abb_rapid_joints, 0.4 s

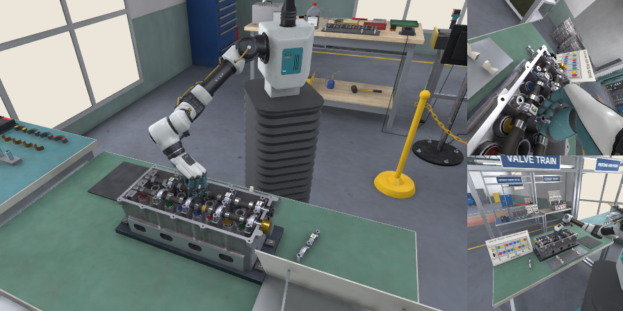R joints 26 51 85 76 -80 -60, 511 -471 165, 19 -10 -98, 59 81 3, 11, tips 15 32 125, 24 58 126, 6 59 125, -10 40 60, -21 38 54. Torso joints 365. Base. Camera 1312 -482 853, -81 14 -57, 19 98 -3
MoveAbsJ [26.1,51.3,84.7,76.1,-80.4,-59.7], vmax, fine, tool0;
g_MoveTo 11.5;
Set_thumb [14.8,31.8,124.6];
Set_index [24.1,57.9,125.9];
Set_middle [6.3,58.7,125.2];
Set_ring [-9.6,40.3,59.6];
Set_little [-20.5,38.3,54.0];
Set_torso [365.4];
Set_base [0.0,0.0,0.0];

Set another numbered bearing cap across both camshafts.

MoveAbsJ [26.2,51.2,84.5,76.1,-80.4,-59.9], vmax, fine, tool0;
g_MoveTo 23.5;
Set_thumb [14.7,24.3,124.9];
Set_index [24.6,67.0,126.1];
Set_middle [6.5,66.2,125.5];
Set_ring [-9.7,40.4,60.4];
Set_little [-20.0,38.1,54.1];
Set_base [0.0,0.1,0.0];
